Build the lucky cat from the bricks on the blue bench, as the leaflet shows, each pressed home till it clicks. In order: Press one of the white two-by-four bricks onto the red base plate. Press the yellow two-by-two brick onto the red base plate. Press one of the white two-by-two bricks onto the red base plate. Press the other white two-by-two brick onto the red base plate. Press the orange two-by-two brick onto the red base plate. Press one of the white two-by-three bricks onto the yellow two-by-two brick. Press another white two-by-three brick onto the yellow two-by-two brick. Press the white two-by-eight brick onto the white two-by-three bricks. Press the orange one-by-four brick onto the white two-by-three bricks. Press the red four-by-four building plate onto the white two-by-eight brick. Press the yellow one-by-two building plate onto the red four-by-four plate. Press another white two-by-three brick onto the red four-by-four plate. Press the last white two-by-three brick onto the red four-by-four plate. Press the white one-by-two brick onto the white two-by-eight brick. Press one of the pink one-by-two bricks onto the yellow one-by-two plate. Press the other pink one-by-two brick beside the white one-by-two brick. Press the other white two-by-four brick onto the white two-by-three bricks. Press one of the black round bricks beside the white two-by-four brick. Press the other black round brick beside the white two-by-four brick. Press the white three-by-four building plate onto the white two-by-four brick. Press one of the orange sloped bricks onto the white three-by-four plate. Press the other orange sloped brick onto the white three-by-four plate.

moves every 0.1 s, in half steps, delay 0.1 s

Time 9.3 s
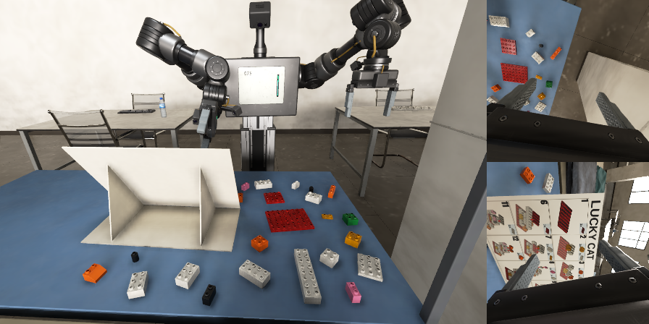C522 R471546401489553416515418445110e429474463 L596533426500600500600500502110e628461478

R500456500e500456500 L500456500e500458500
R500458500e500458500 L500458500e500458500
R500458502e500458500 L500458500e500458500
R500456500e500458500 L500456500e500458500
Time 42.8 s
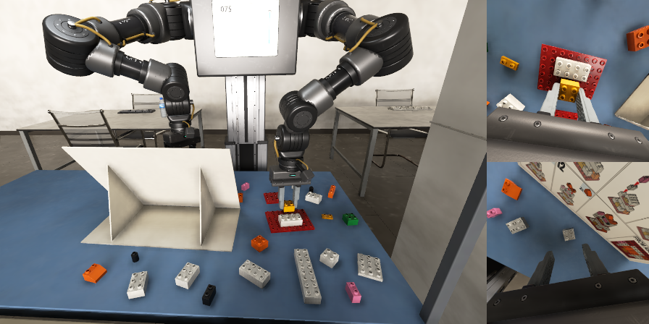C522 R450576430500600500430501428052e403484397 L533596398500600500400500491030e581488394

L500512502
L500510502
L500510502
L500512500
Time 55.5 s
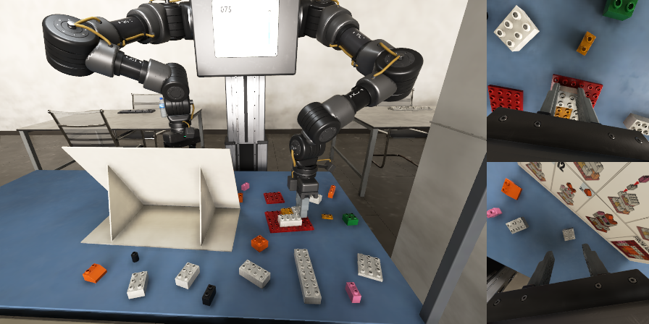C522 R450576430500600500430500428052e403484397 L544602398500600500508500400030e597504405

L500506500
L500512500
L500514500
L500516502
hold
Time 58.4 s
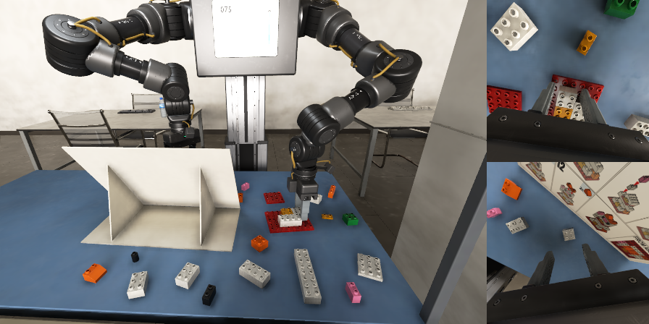C522 R450576430500600500430501428052e403484397 L544603398500600500508500400046e597504405

R496522502 L518448494500506500500
R494526503 L533444489500512500500
R494530505500502500500 L554448481500518500500
R494530505 L570458473500524502500
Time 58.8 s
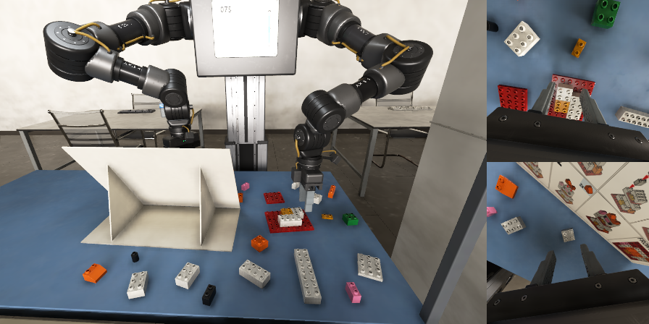C522 R449581430500600501430501428046e400489400 L549592397500600500502500400046e605496404

R496528504 L577464468502528502500
R496528504 L577468464500530500500
R494528505 L572474459500532500500
R494528505498502500500 L566482459500534500500e537462508
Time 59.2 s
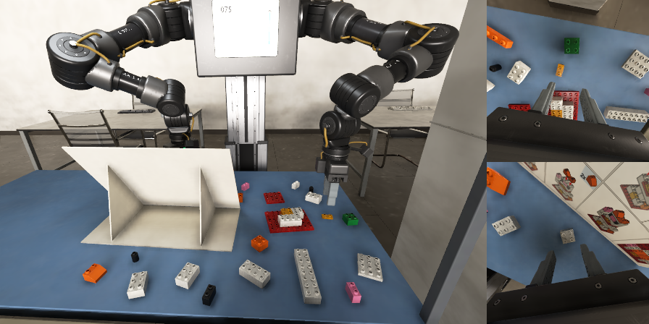C522 R448588431500600501430500429046e398494403 L565585390500600500481500402046e617487408

R496528504 L566484459500534500500
R496528504 L566486459500534500500
R498522502 L553490467500528500500
R498516502 L538494478500518500500
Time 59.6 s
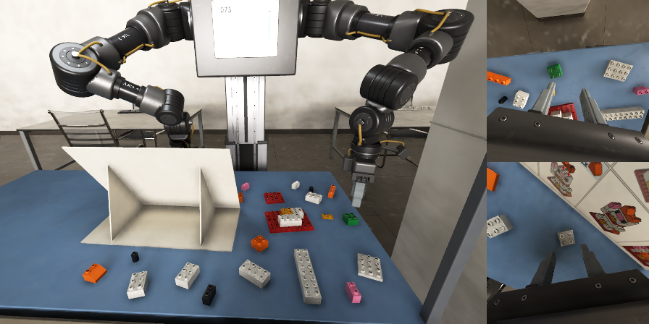C522 R447594432500600500429500429046e397498405 L579582381500600500457500410046e623481410

L519496488500510500500
hold
hold
hold
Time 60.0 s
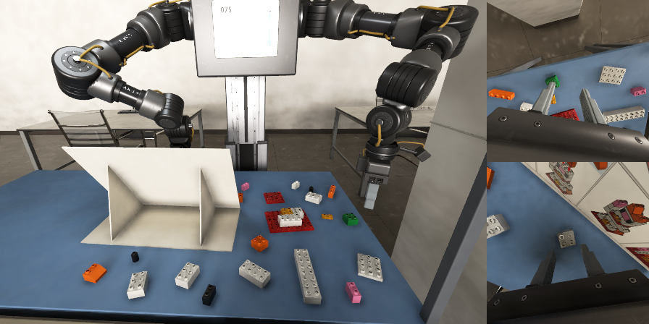C522 R447595432500600500429500429046e396499406 L582581379499600501452500413046e624480410

R498518498
R498536498
R498546498
R500542498e501520512
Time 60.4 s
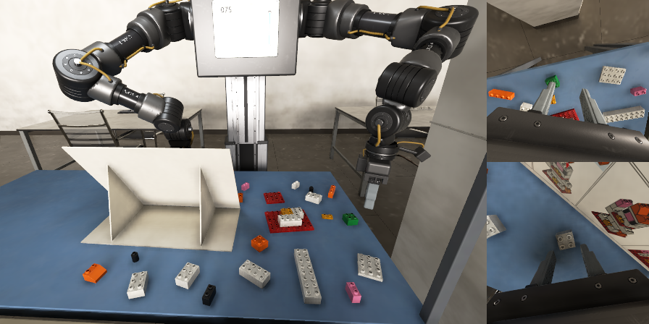C522 R447599432500600500429500429046e395501408 L582581379499600501452500412046e624480410

R500526500
R500508500500500500500
R500500500
hold
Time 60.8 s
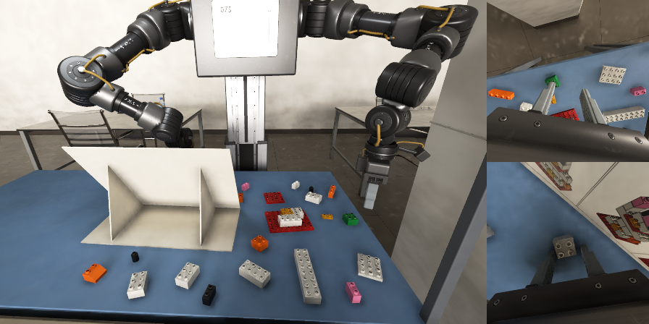C522 R447605432500600500429500429046e396504409 L582581379499600501452500412046e624480410

R500500500500500500460
R500500500500500500460
R500500500500500500460
hold
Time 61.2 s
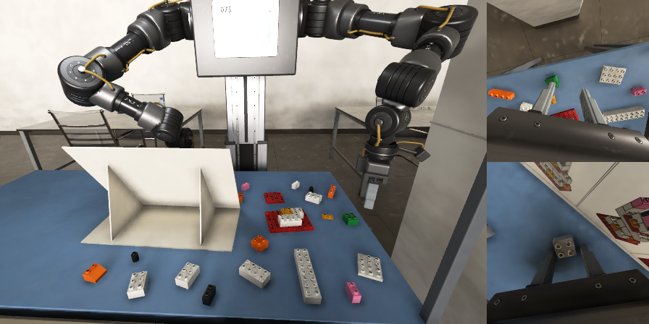C522 R447605432500600500429500429038e396504409 L582581379499600501452500412046e624480410

R500498502500500500469
hold
hold
hold
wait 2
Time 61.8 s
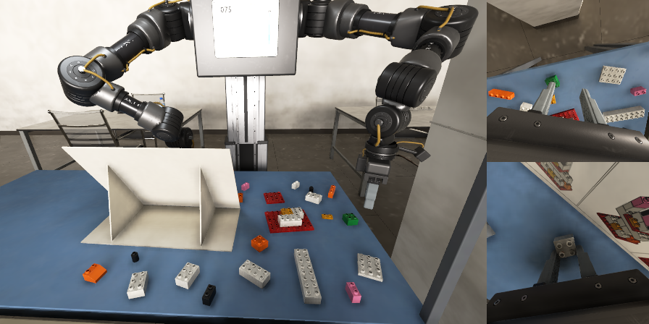C522 R447604432500600500429500429030e396504409 L582581379499600501452500412046e624480410

R500482500
R504462500
R518450498500496500500
R536452496500490500500
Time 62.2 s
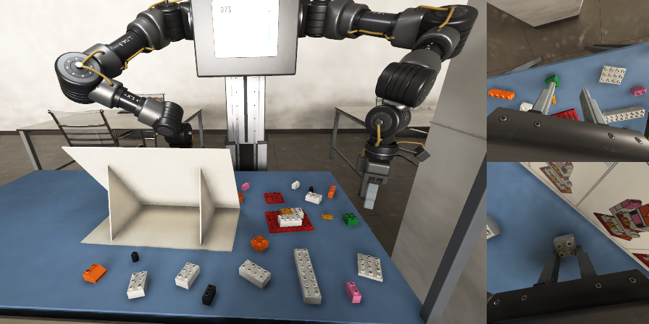C522 R448598432500600500430500429030e397500406 L582581379500600500452500412046e624480410

R558466492500484500500
R575480489500478502500
R585486488500476502500
R587486485500476500500
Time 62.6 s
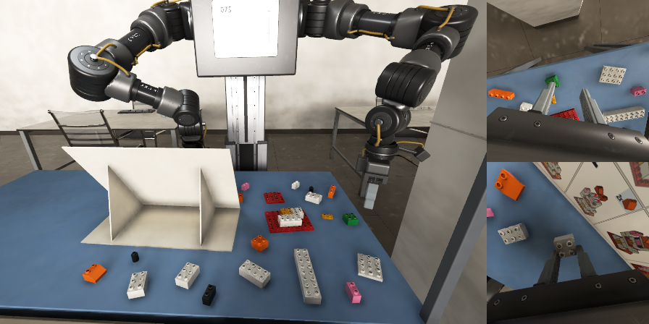C522 R460593430500600500439500421030e409499400 L582581379500600501452500412046e624480410

R585488486500474500500e594488475
R581492484500474500500e588486479
R580496480500474500500
R580498476500476498500
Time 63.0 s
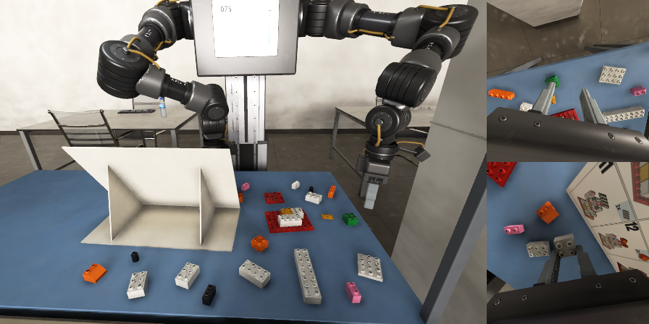C522 R478591427500600500455500411030e430497395 L582581379499600501452500412046e624480410

R584498474500474498500
R582498474500474500500
R582498474500474500500
R580500472500476498500
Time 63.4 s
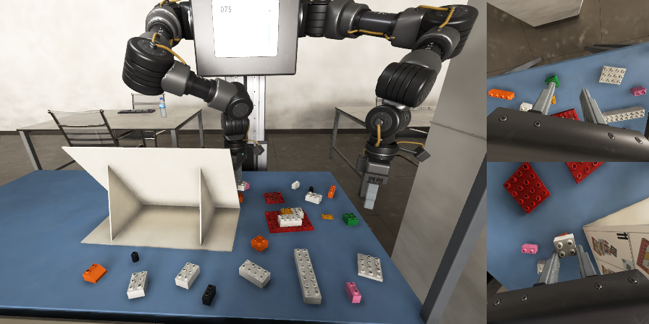C522 R496590422500600500473500404030e446496394 L582581379499600501452500412046e624480410

R577500466500476498500
R570502461498474500500
R561504448498474500500
R552506435500476500500
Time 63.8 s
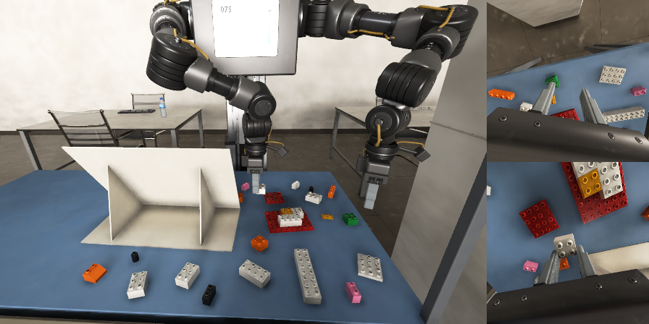C522 R513591413500600500494500400030e462493396 L582581379499600500452500412046e624480410

R545512427500478498500
R539518430500482498500
R525520443498488498500e523514514
R512520463e511520513
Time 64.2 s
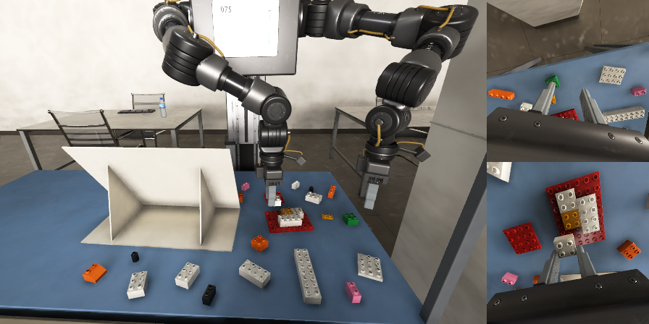C522 R521594400500600501506501400030e469491397 L582581379499600501452500412046e624480410

R502514482e505514508
R499504494500500500500e502504502
Re500502500
hold
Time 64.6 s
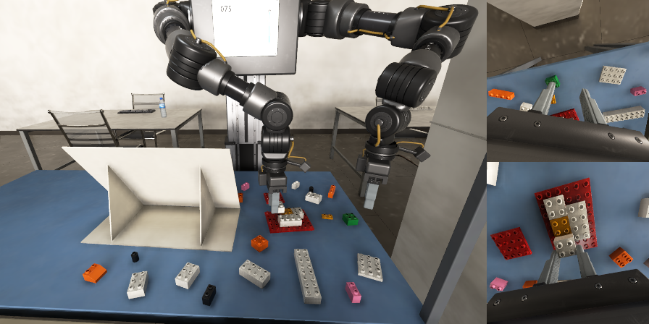C522 R522596396500600500507500400030e470494399 L582581379499600501452500412046e624480410

R498500502
R496504504
R495506507
R492508505500500502500
R494510503
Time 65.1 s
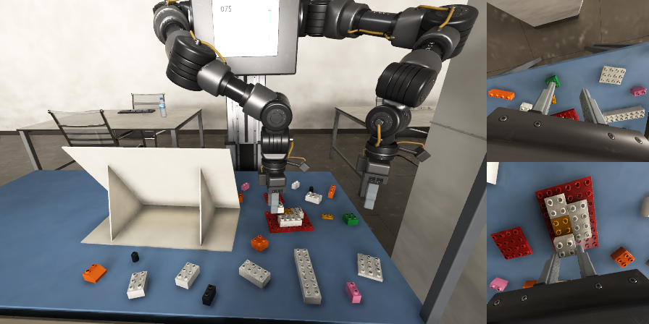C522 R521597397500600500507500400030e470495399 L582581379499600501452500412046e624480410

R498512500
R500512500
R500512502
R500512502
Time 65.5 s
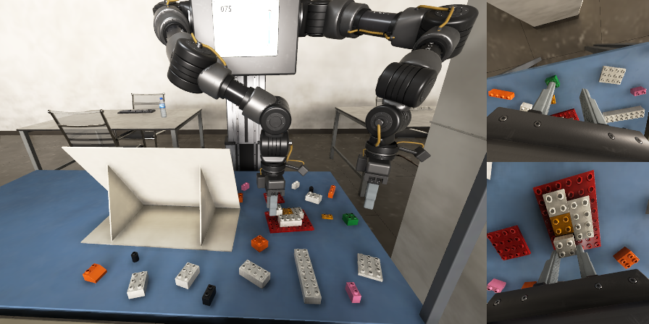C522 R520599397499600500507500400030e470496400 L582581379499600501452500412046e624480410

R500510500
hold
hold
hold
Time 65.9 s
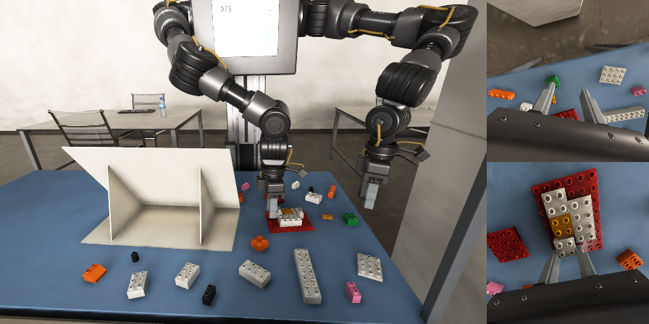C522 R521601397500600500507500400030e471497401 L582581379499600501452500412046e624480410

R500502498
R502504498498498500500
R502506498
R502504498
R500504498
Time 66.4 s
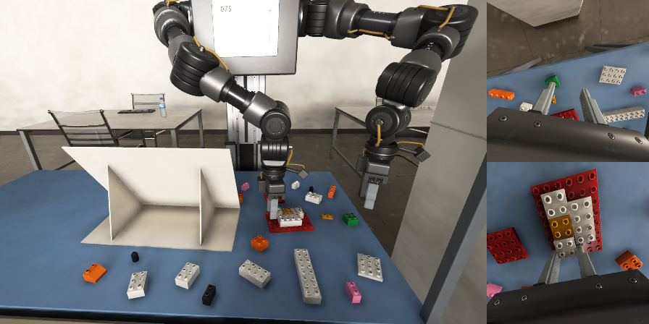C522 R521602397500600499508499400030e471498401 L582581379499600500452500412046e624480410

hold
hold
hold
R500508500
R500512500
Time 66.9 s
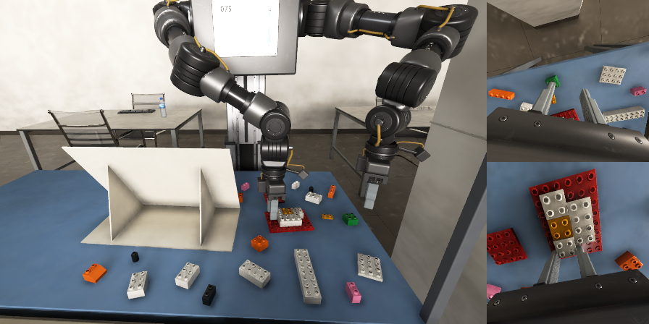C522 R521602396500600499508499400030e472498401 L582581379499600500452500412046e624480410

R500514500
R500512500
R500512500
R500514500
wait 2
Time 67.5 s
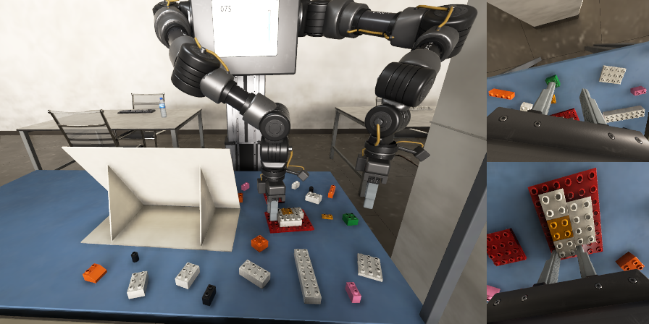C522 R521603396500600500508500400030e472498402 L582581379500600500452500412046e624480410

R500502498500500500500
hold
hold
hold
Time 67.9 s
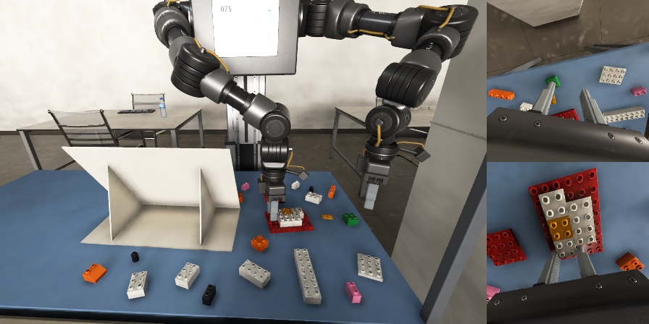C522 R521603396500600500508500400030e472498402 L582581379499600501452500412046e624480410

hold
R500500500
hold
hold
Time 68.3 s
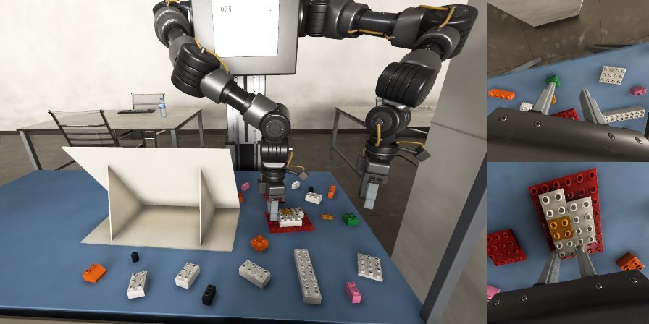C522 R521603396500600500508500400030e472498402 L582581379499600501452500412046e624480410

hold
R500500500500500500516
hold
hold
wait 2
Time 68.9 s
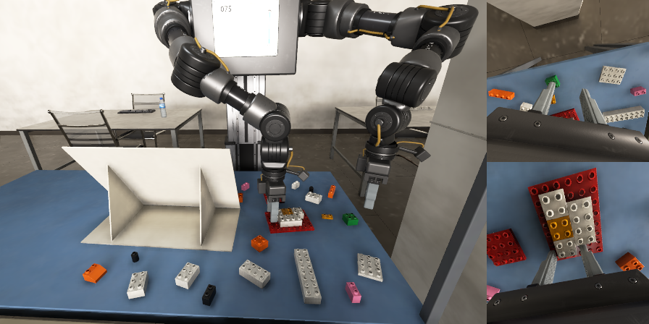C522 R521603396500600500508500400046e472498402 L582581379499600501452500412046e624480410

hold
R498488502500500500516
R496472504
R491450509500504500500
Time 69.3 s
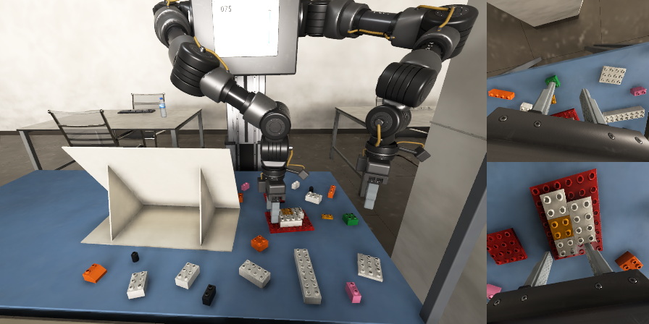C522 R521600396500600500508500400062e471497400 L582581379499600501452500412046e624480410

R484438520500508500500
R473442537500512500500
R461454556502518500500
R450470565502524500500
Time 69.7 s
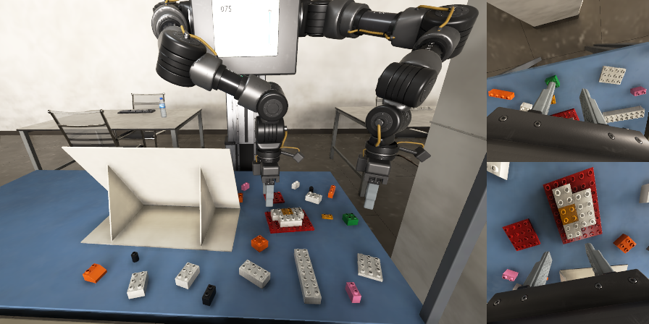C522 R516589404500600500499500400062e462491395 L582581379499600501452500412046e624480410

R444480568500528500500
R445486570500530500500e467496491
R446486568502532502500e479486490
R446484568502532502500e489480491
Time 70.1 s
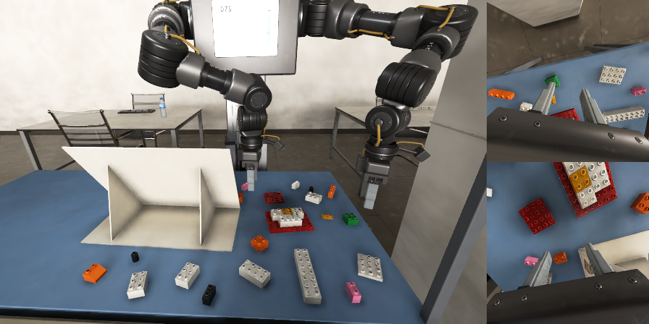C522 R504585418501600499478499402062e454491393 L582581379499600501452500412046e624480410

R446486568502532502500e489486493
R447486572500530500500e492498499
R447486572500530500500e504498500
R447484572502532502500e518490500
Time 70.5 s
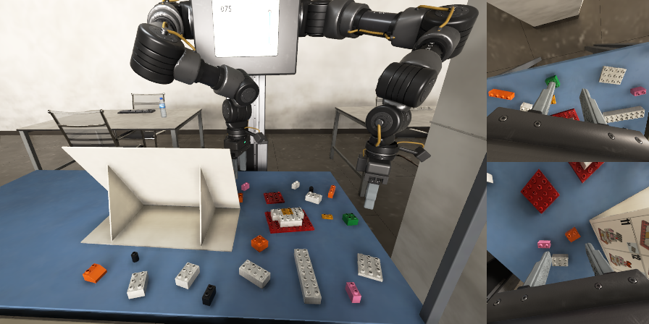C522 R493581432501600499457500410062e453489393 L582581379499600501452500412046e624480410

R451482569502530502500e522494502
R461486554500524502500
R473494537500516502500
R486498517500508500500
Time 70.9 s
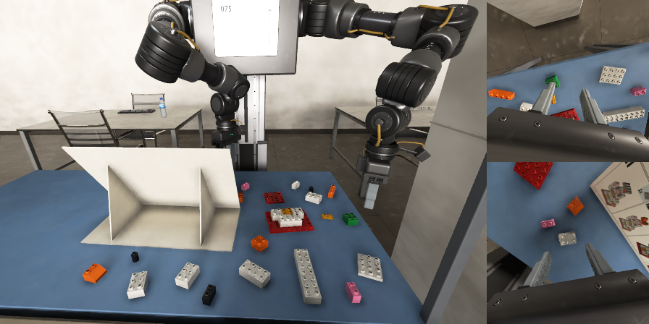C522 R485579443500600500442500419062e456489393 L582581379499600501452500412046e624480410

hold
hold
hold
hold
R502510502e502508500 L500510500e500510500
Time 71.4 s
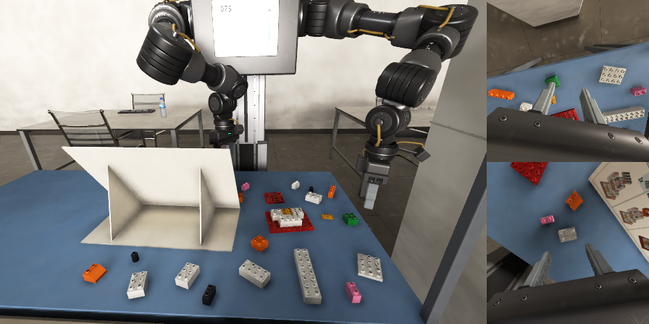C522 R484579444500600500440500420062e457490393 L582581379499600501452500412046e624480410

R500526502e502526500 L500526500e500526500
R500540500e498540500 L500542500e500540500
R500548498e496546500 L500548500e498546500
R500546498e496544500 L500544500e498544500
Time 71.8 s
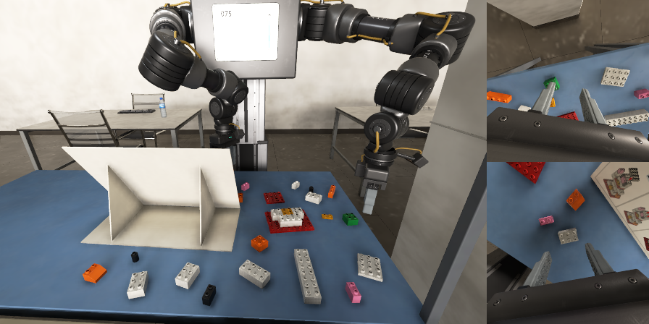C522 R484585445500600500440500420062e457497394 L582588379499600501452500412046e624488410

R500534500e502536498 L500534500e500536500
R500518502e506520497 L500518500e502524500
Re504506498
hold
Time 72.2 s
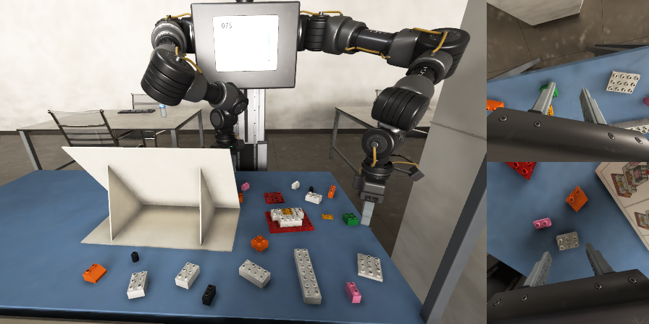C522 R484591444500600500440500420062e457502394 L582594379499600501452500412046e624493410

hold
hold
L486500497500492498500
L471500493500484498500
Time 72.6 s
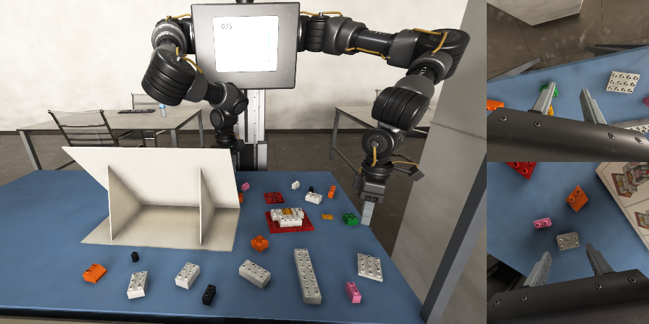C522 R484591445500600500440500420062e457502394 L582593379500600500452500412046e623493410

L456500486500476500500
L448498485500470500500
L444498483500468500500
L444498483500468500500
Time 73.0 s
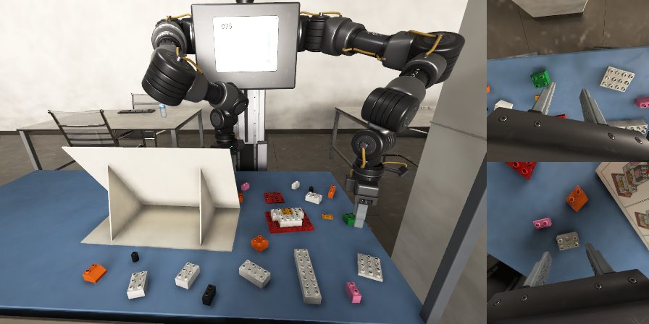C522 R484591444500600500440500420062e457502394 L573593376500600500470500405046e615495405

L444498481500468500500
L444498481498468500500
L444498481498468500500
L444496481500468500500
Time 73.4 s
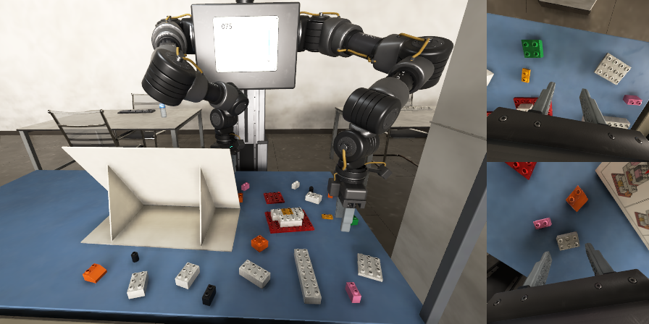C522 R484591444500600500440500420062e457502394 L562593372500600500490500401046e608497402

L444496481500468500500
L440498484500466498500
L436504486500468498500e436506482
L429508489500468500500
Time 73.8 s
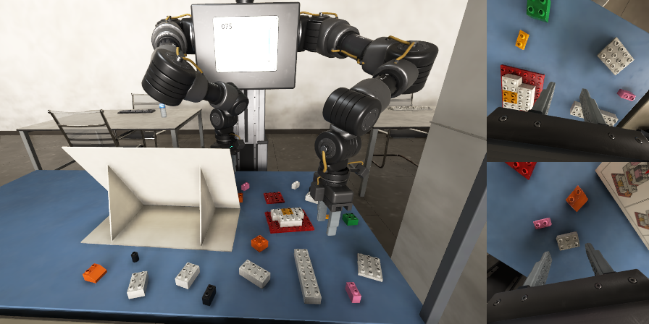C522 R484591444500600500440500420062e457502394 L549592368500600500517500402046e593500397

L423506492500468500500
L419506496500468500500e424500485
L417506496498468500500e420496488
L419508494498468500500
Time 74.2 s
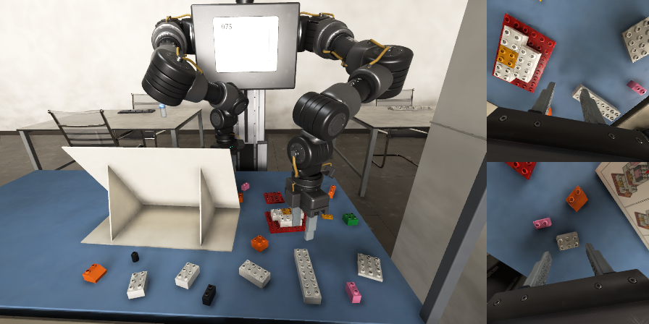C522 R484591444500600500440500420062e458502393 L532594366500600500540500408046e577501394

L419508496500468500500
L421508496500470500500
L435506494500476500500
L455504496500482500500
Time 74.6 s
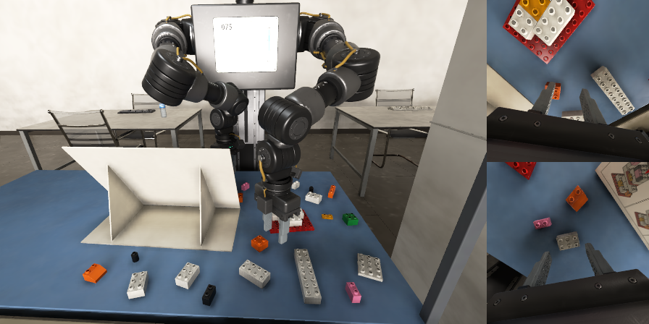C522 R484591444500600500440500420062e458502393 L517596365500600500558500419046e563503395

L478502498
L492500501
hold
hold
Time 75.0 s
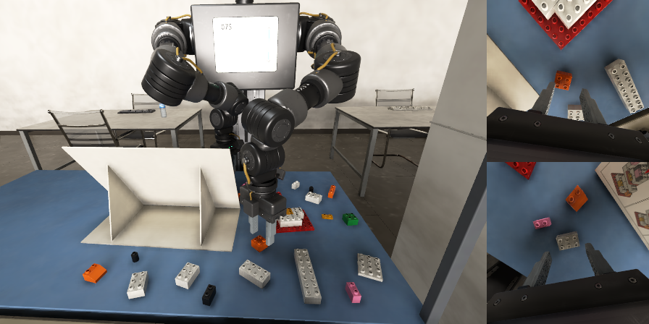C522 R484591445500600500440500420062e458502393 L511596365501600500564500424046e556503396

L494504501
L486510501498500500500
L482510502
L482508502
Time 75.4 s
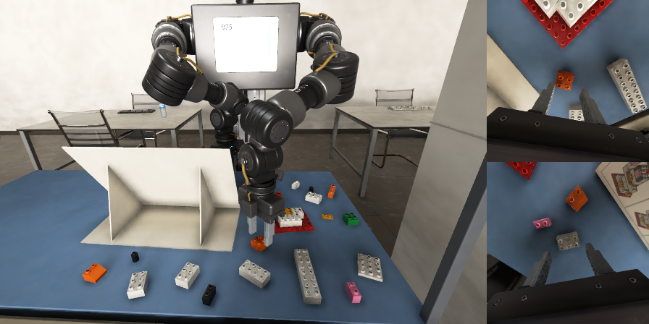C522 R484591444500600500440500420062e458502393 L510597365500600500564500423046e555504396

L488506501
hold
hold
hold
